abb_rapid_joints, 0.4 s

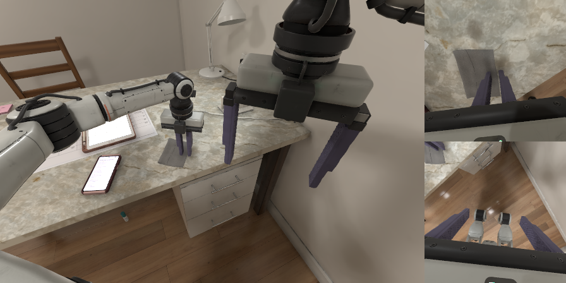R joints 110 11 -81 95 -69 100 -93, 373 10 268, 0 0 -100, 0 -100 0, 128. L joints 75 37 -79 68 77 -88 43, 569 289 15, 0 3 -100, 22 -97 -3, 19. Torso joints 283. Camera 148 29 508, 69 26 -67, 35 -94 0
T_ROB_R: MoveAbsJ [109.9,11.3,-81.2,94.9,-69.2,100.4,-93.0], vmax, fine, tool0;
T_ROB_R: g_MoveTo 128.0;
T_ROB_L: MoveAbsJ [74.8,37.2,-78.9,68.0,76.6,-88.2,42.8], vmax, fine, tool0;
T_ROB_L: g_MoveTo 18.8;
Set_torso [283.3];

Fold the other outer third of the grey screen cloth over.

T_ROB_L: MoveAbsJ [74.5,37.1,-78.9,67.7,76.5,-87.9,42.7], vmax, fine, tool0;
